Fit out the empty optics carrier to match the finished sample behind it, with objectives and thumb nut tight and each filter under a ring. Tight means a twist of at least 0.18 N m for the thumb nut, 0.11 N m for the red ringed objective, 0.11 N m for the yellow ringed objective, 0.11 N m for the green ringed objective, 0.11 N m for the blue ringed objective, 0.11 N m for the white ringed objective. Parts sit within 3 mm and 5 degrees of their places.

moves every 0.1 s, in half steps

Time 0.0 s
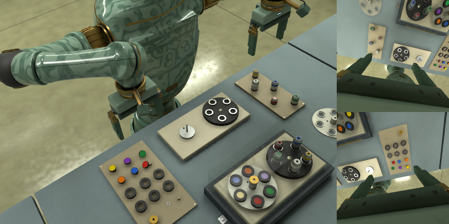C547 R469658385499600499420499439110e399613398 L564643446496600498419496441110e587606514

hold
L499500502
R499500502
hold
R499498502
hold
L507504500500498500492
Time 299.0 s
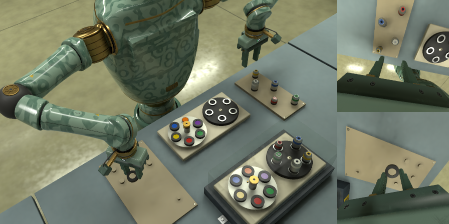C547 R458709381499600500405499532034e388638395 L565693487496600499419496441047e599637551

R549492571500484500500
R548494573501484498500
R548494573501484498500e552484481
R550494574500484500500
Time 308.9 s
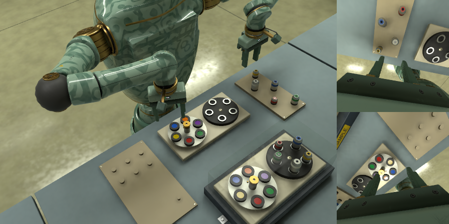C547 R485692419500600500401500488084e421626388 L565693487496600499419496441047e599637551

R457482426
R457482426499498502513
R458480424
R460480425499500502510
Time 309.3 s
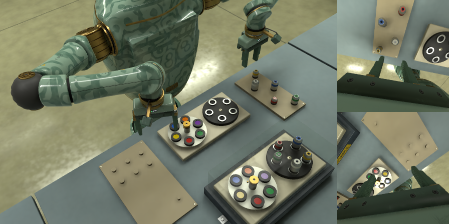C547 R476688403500600500401500487108e406626391 L565693487496600499419496441047e599637551

R463482434
R468486442
R473488450
R478490460
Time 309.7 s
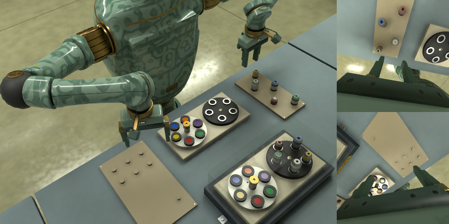C547 R470685391499600500401499487108e397626393 L565693487496600499419496441047e600637551

R481492469
R486494477
R490496482
R492498486
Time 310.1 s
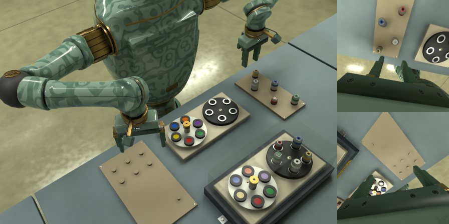C547 R467684386499600500401499487108e395626394 L565693487496600499419496441047e599637551

R495498490
hold
R499498497
hold
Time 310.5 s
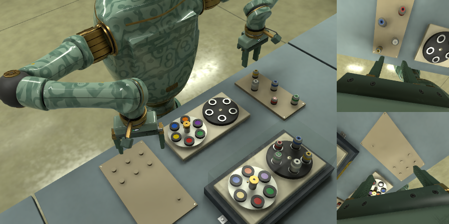C547 R466683385499600500401499488108e395627394 L565693487496600499419496441047e600637551

hold
L500500500
L503504495
L507510488500500500503
R500498500500498500500 L513518482
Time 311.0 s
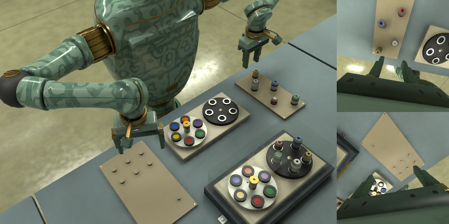C547 R466683385499600500401499488108e395626394 L565695486496600499419496441050e600637549

L519524477500500500492
L522534473498500499500
R499500502 L522544473
L513546482
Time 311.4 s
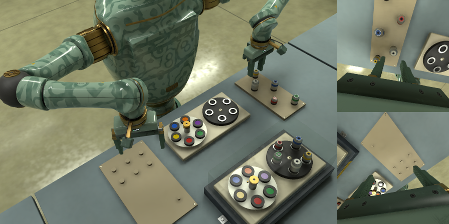C547 R467683385499600500401499487108e395626394 L570702480496600499419496441042e601640545

L505544492
L501538498
L499532502500500500503
L499526502
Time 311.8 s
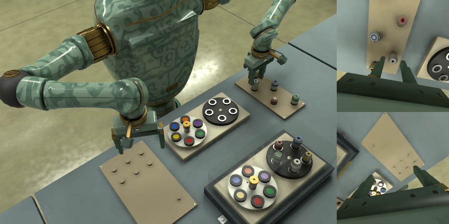C547 R466683385499600500401499487108e395626394 L571711479496600499419497441045e601644543

L498520499498500499495
L500514500
L499510502
L499506502
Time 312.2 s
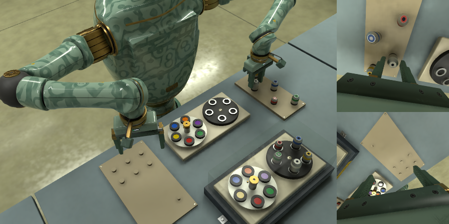C547 R466683385499600500401499487108e395626394 L571715479497600499419497441040e601646543

hold
L500502500
hold
L502500501
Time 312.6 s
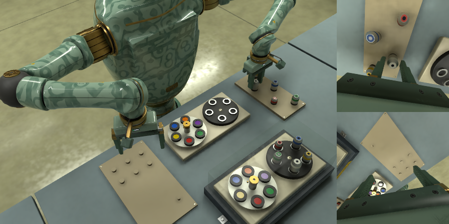C547 R466683385499600500401499487108e395626394 L571715479497600499419497441040e601646543

hold
hold
hold
hold
L498500499500500500493
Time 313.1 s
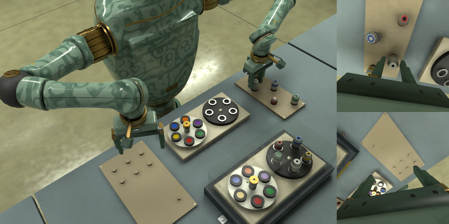C547 R466683385499600500401499487108e395626394 L571715479497600499419497441039e601646543

hold
L500500500500500500493
hold
L499498502500500500493
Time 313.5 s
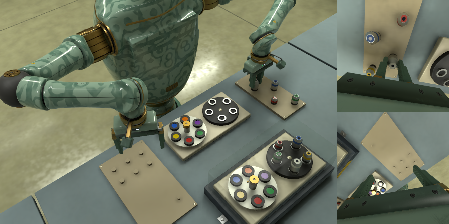C547 R466683385499600500401499487108e395626394 L571715479497600499419496441027e601647543

hold
hold
L500498500
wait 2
L500490500
L502476501
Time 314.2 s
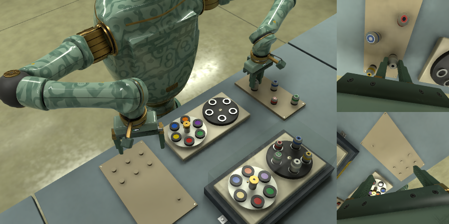C547 R467683385499600500401499487108e395626394 L571715479497600499419497441027e601646543

L501460503
L497450501
L485446486
L472448470
